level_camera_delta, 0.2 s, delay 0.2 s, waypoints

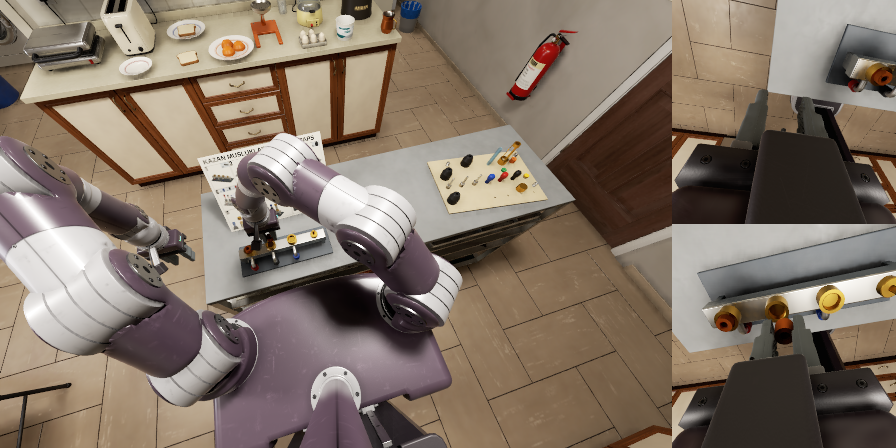R -217 744 343, 0 100 0, 96 0 27, 21. L -448 696 252, 1 100 0, 96 0 27, 36. Base. Camera 1714, 0 89 46, 100 0 0

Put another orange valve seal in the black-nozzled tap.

R492515500500500500497 L501500499500501501500 B500500500
